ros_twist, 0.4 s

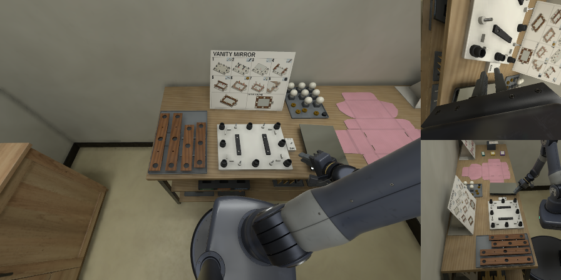R 380 -159 895, 65 35 -67, 39 61 69, 18. Base. Camera 8 166 1515, 52 10 -85, 20 -98 0

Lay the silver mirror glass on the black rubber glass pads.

twist: {linear: {x: -0.097, y: -0.162, z: 0.014}, angular: {x: 0.81, y: -0.56, z: -1.00}}
gripper: {position: 0.018}
cmd_vel: {linear: {x: 0.000, y: 0.000}, angular: {z: 0.000}}
